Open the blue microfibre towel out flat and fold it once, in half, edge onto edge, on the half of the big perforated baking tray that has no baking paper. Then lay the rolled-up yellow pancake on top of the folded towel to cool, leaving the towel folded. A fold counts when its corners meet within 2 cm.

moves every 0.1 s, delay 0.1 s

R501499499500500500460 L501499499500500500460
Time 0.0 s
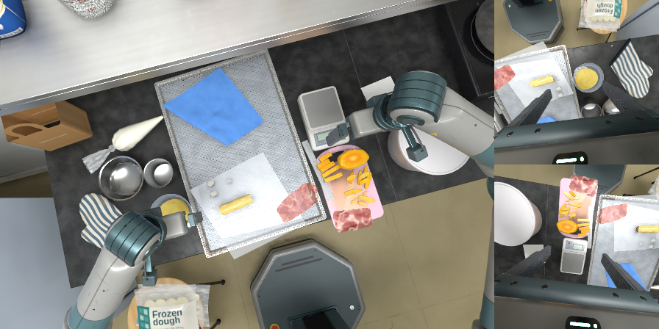C584 R564683288500600500404500474128e635649256 L449696231500600500404500474128e414665162

R500500499501502500460 L502499502501502500460
R498501500501504501460e498496500 L503500505501505501460e503497504
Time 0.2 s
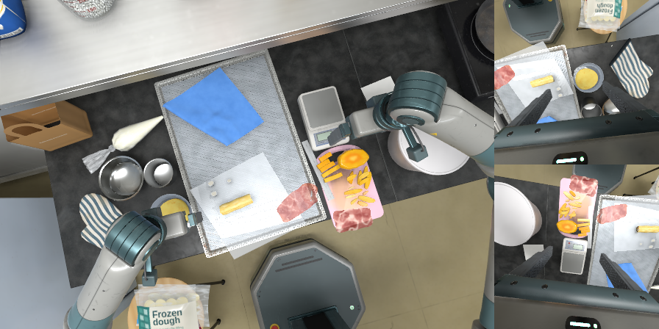C584 R564683288500600500403500474104e635649256 L449696231500600500403500474113e414665162

R495504501503510501460e500490499 L505502513503511501460e504492504
R491506503504516502460e502484497 L506503521505518502460e503485506
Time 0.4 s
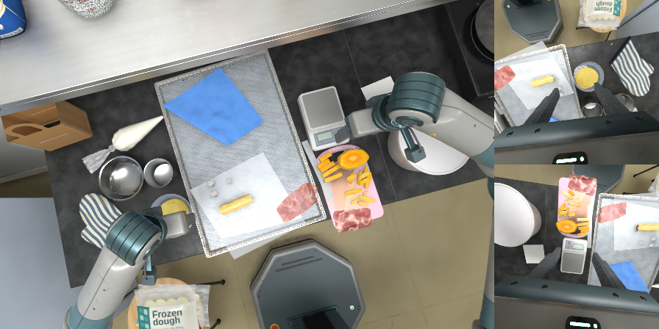C584 R563684288500600501403500476065e635649256 L449697232500600501403500477086e414664162

R486509504506524503480e501478496 L508505531507526503460e505480508
R482512506507531504500e499480496 L510507539509533505500e507482513
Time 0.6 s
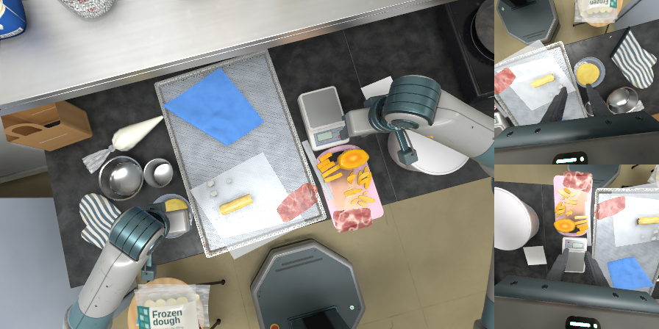C584 R561685288499600504401500489030e636644255 L450698237499600504400499491031e414661164

R478514507508537506500e495489498 L511508548511540507500e510491519
R474517508508542508500e491499501 L513510555512546509500e514500523
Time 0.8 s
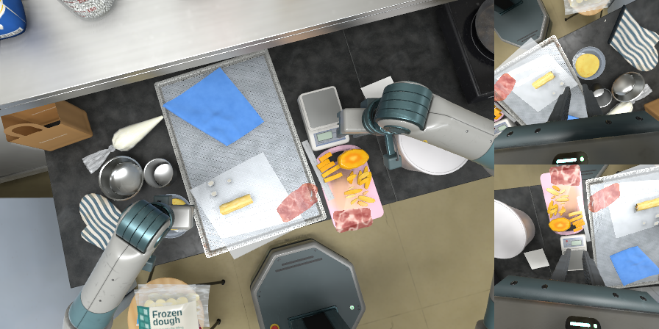C584 R557687290498600509400497508030e636641254 L452699244497599510401496511030e416658166

R471519509509547511500 L515511563513552512500e515505527
R468521511509551513500 L516513569514556515500
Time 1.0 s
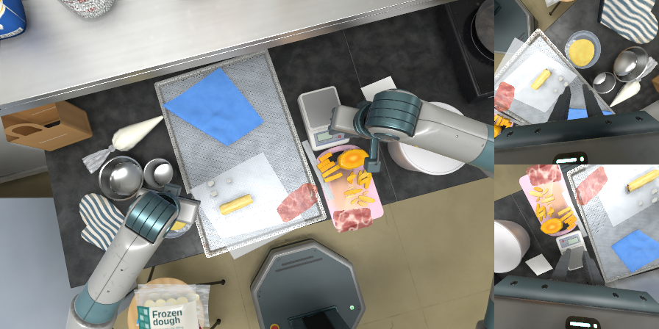C584 R553691291496599514406492533030e634642254 L454701254495598517408489537030e418659170

R466522511509553516500 L517513573515560518500
R464523511509556519500 L518514576515562522500
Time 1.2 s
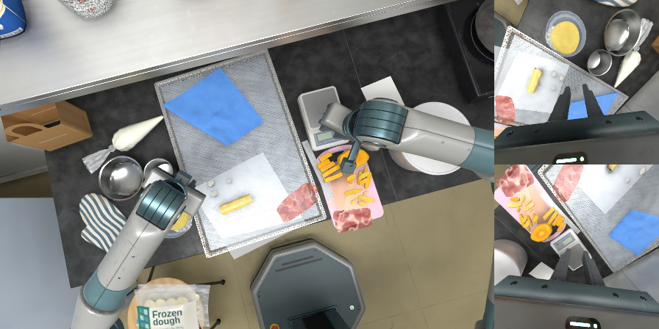C584 R547694293494598520420483558030e632643255 L456703265494596526425478563030e421660175

R463524511509557522500 L518515579515563525500
R461525512508558524500 L519515581515563529500
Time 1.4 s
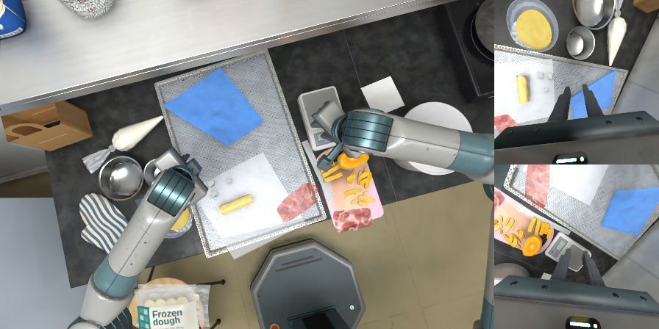C584 R541698295491596528444472578030e629646256 L458706278493593536455465582030e424662180

R461524512507557527500 L519515582515561532500
R461525512506556529500 L519515581515560535500
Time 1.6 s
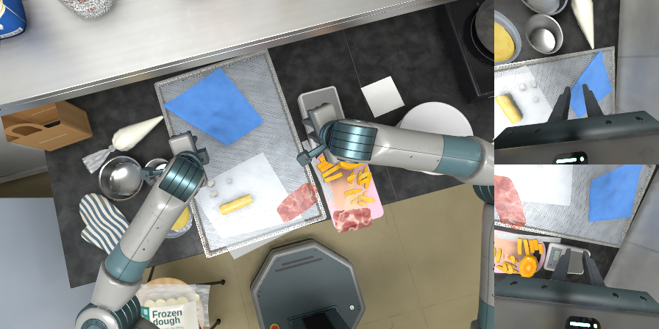C584 R535702297488593535476463590030e626650256 L461708291492589545491454589030e428663186

R462524512505554531500 L518514580515557537500
R464523511504552533500 L518514577515554538500
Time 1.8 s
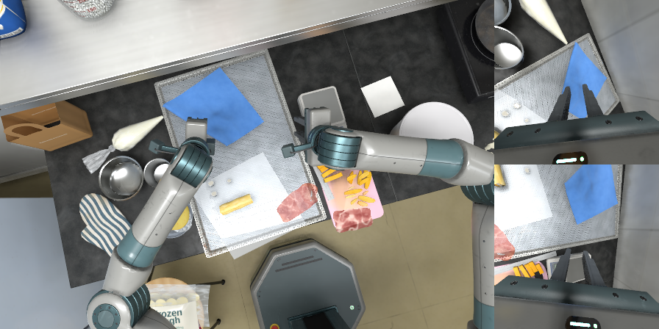C584 R530706298486590540501460591030e624652256 L463710301491585552519450585030e430664189

R465522510503549533500 L518514573514550539500
R467521510502545533500 L517513569514546539500
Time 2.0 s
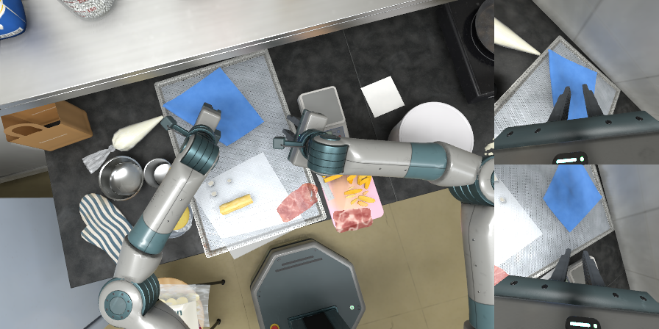C584 R523710301482586548541463583030e619660257 L466714316491578562560454566030e437667196

R469519509501540532500 L516511564513541537500
R473517508501536530500 L514510558512536535500
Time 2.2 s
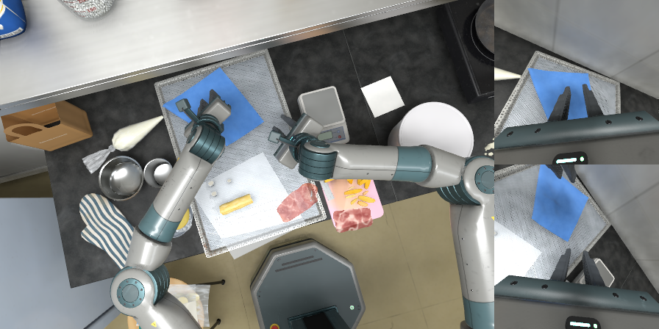C584 R518713302479583552560469574030e617663257 L468715324491573568577462551030e440667198

R476515507501531527500 L512508551511530531500
R480513506500526523500 L510507543509525528500
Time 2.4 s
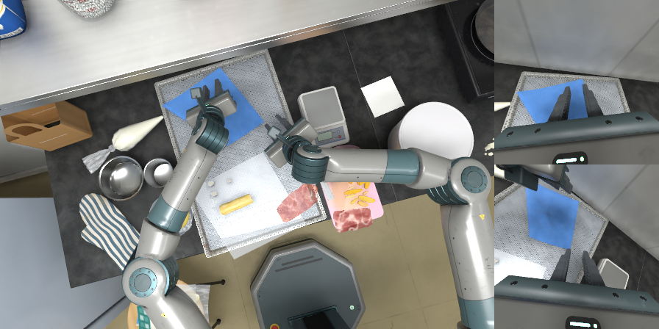C584 R513717304476579557581483557030e613671256 L470717336492566575594479528030e448669204

R484510504500519519500 L508505532508519522500
R489506503500514514500 L506503523506513516500
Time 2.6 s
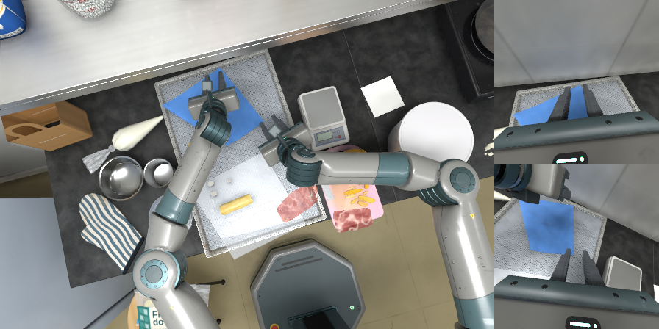C584 R510718304475577559587491548030e612674256 L471718341492563577598489519030e450670206

R494503501500508509500 L504502513504508510500
hold
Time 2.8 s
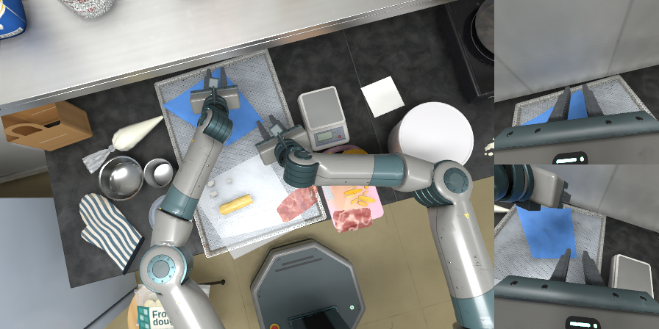C584 R509719305474575561591498542030e611677255 L472719345493560580599497511030e453671208

hold
L502499500
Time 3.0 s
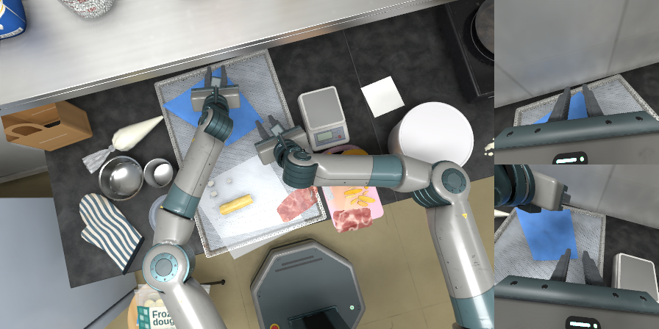C584 R508720305473575561592500540030e610678255 L472719346493559580600500509030e454671209

hold
hold
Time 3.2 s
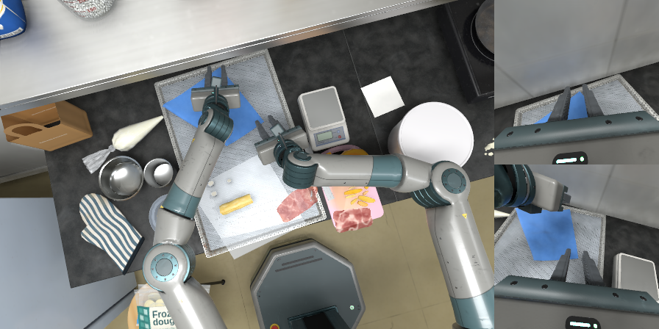C584 R508720305473574561592500540030e610678255 L472719346493559581600500509030e455671209

hold
hold
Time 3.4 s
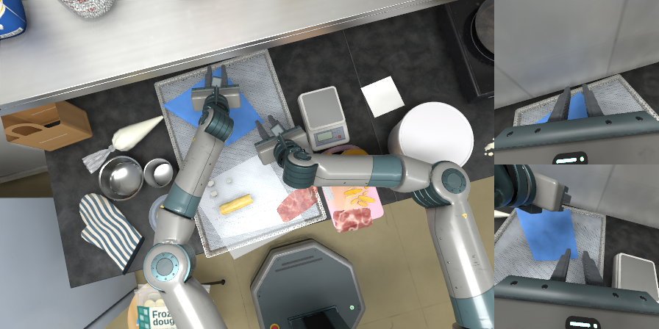C584 R508720305473574561592500540030e610678255 L472719346493559581600500509030e455671209

hold
R501498498 L501498497
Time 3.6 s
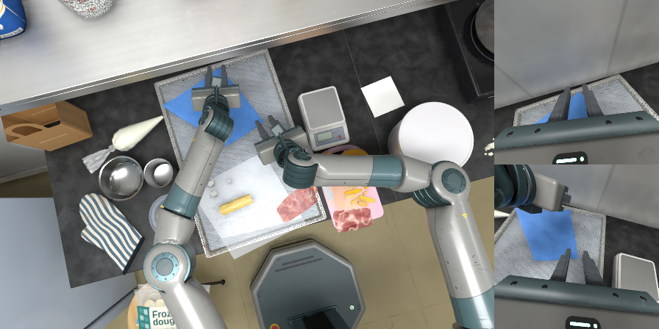C584 R508720305473574561592500540030e610678255 L472719346493559581600500509030e455671209

hold
L501497497
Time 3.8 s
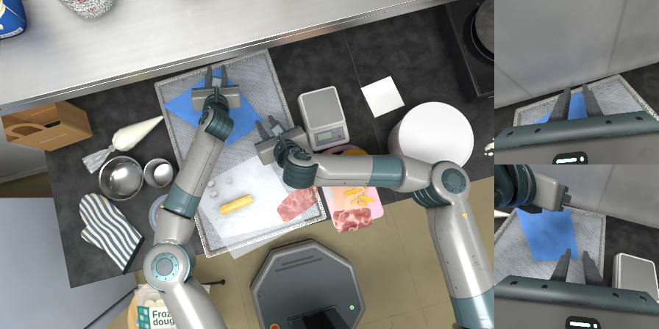C584 R508720305473574561592500540030e611678255 L472719346493559581600500509030e454671209

hold
hold
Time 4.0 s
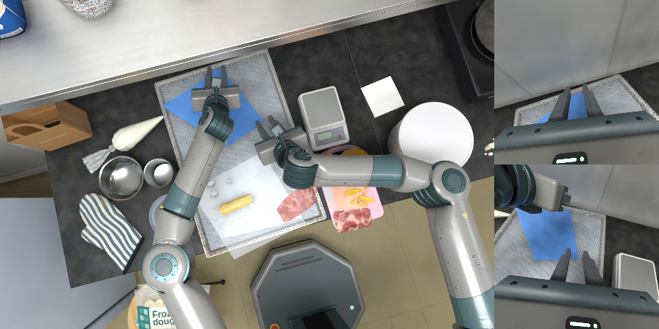C584 R508719305473574561592500540030e611678255 L472719345493559581600500509030e454671209

hold
R499509506 L501510505
